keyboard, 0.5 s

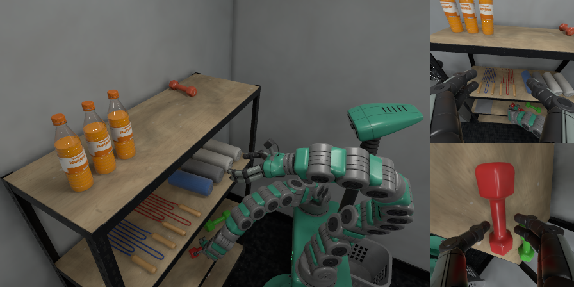R -67 1435 1001, -20 76 62, -38 -64 66, 40, tips 0 -29 145, 12 28 146, -12 28 146. L 77 526 656, -82 38 44, 47 0 88, 84, tips 0 51 145, 12 -50 147, -12 -50 147. Camera 2061, 0 56 83, 100 0 0

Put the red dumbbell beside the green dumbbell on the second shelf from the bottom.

R> a5 f25 w18 k2 l1 thumb 0 3 0 index 0 -3 0 middle 0 -4 0 L> x1
